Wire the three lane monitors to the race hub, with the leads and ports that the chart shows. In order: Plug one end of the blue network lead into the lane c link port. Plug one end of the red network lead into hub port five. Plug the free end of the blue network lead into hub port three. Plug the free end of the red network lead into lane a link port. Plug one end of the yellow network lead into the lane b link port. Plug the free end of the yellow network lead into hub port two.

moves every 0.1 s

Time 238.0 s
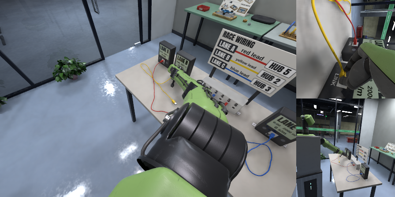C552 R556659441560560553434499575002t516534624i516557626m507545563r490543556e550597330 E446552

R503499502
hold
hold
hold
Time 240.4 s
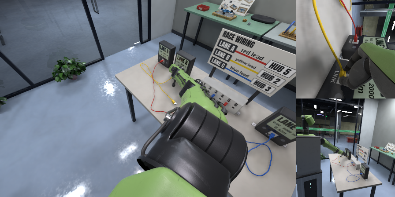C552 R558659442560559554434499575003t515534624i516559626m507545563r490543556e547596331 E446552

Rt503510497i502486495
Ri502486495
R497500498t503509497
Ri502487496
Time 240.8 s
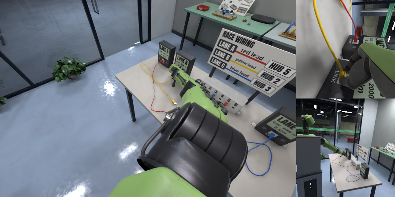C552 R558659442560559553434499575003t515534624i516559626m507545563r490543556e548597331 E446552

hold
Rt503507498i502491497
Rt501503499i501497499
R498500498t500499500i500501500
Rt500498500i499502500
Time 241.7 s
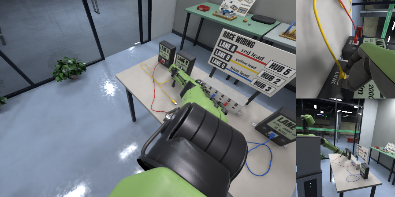C552 R558659442560559553434499575012t515528624i515565626m507544564r490543556e548597331 E446552

Rt500495500i500506499m500499507r500499505
Rm500500506r500499506
Rm499501506
Rr500499504
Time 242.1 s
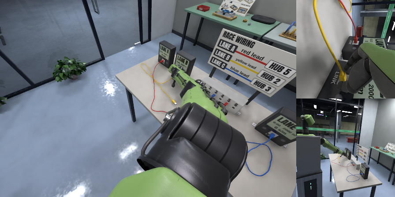C552 R558659442560559553434499575019t515523624i515571625m507543572r490541564e548597331 E446552

hold
hold
R499499499
R497496498
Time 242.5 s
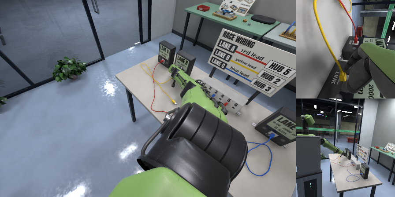C552 R557659442560559553434499575020t515523624i515572625m506543574r490541566e549597331 E446552

R494492495500500500500
R490491492
R488492489499502500500
R488491488498505498500
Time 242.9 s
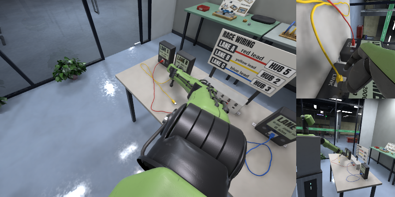C552 R554656438561560552435500576020t515523624i515572625m506543574r490541566e555596329 E446552

R488489488497509496500
R490489486496512496500
R492490484496514497500
R496491482496515497500
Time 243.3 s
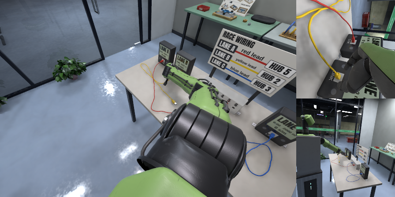C552 R551651431572559537450507586020t515523624i515572625m506543574r490541566e557595328 E446552

R497491480495517497500
R499492478495518497500
R502493476495518498500
R505495474495518497500
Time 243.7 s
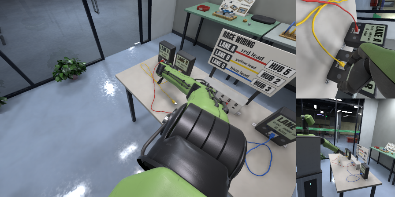C552 R552648421581558514473515595020t515523624i515572625m506543574r490541566e555596329 E446552

R507496472495518497500
R508497472496517497500
R508498475497515497500
R506499484498510498500
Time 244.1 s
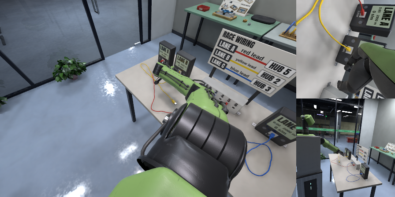C552 R556648409584554493495520598020t515523624i515572625m506543574r490541566e554597328 E446552

R503499493
hold
hold
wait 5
B504500500
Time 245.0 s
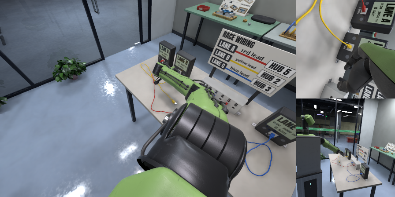C552 R556647408584554491497521598020t515523624i515572625m506543574r490541566e553597328 E446552

B515500500
B531500500
R498501501499500499500 B545500500
B554500500
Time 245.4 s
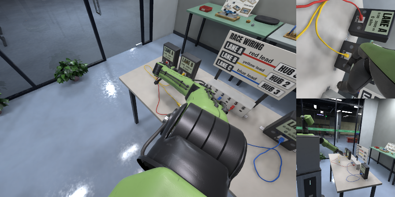C552 R556647408584554491497521598020t515523624i515572625m506543574r490541566e555597327 E446552

B557500500
B555500500
B546500500
B533500500
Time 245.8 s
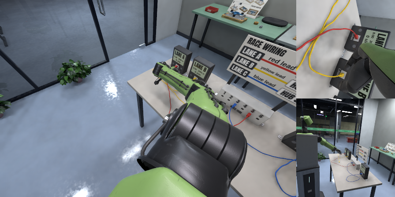C552 R557647408584553491497522598020t515523624i515572625m506543574r490541566e556597327 E446552

R501499499 B517500500
hold
hold
hold
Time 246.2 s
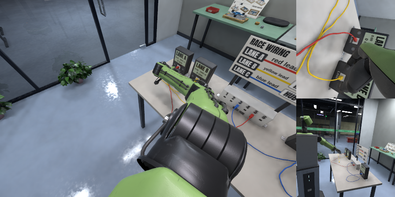C552 R556647408584554491497521598020t515523624i515572625m506543574r490541566e553598329 E446552

hold
hold
hold
hold
